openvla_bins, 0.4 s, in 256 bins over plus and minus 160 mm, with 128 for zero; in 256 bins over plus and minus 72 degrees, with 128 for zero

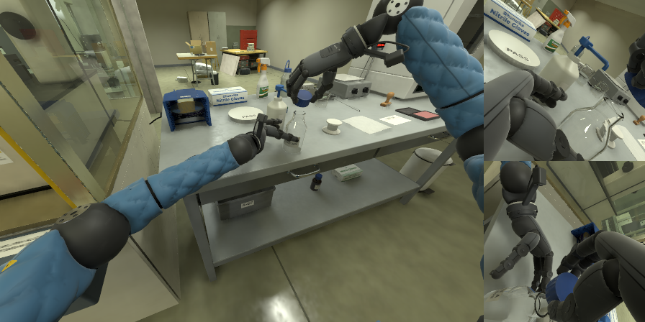R 180 -181 476, -5 51 86, -100 -7 -1, 37, tips 17 23 123, 26 73 125, 6 78 125, -15 71 121. L 142 -99 551, 93 0 37, 30 58 -76, 95, tips 17 10 123, 29 -101 125, 6 -103 125, -18 -103 121. Camera 337, 0 -79 -61

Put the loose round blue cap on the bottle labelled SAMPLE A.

128 128 128 128 128 128 57 128 128 128 128 128 128 128 128 128 128 128 128 128 129 128 128 128 128 253 128 128 128 128 128 128 128 128 128 128 128 128
